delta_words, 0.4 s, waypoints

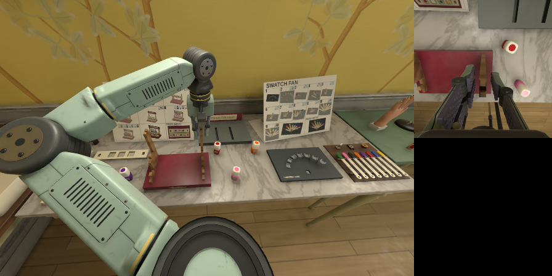R -22 369 393, -1 100 0, 100 1 6, 26. Base. Camera 548, 0 72 70, 100 0 0

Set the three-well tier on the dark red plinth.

R left 8 up 63 near 1 B500500500
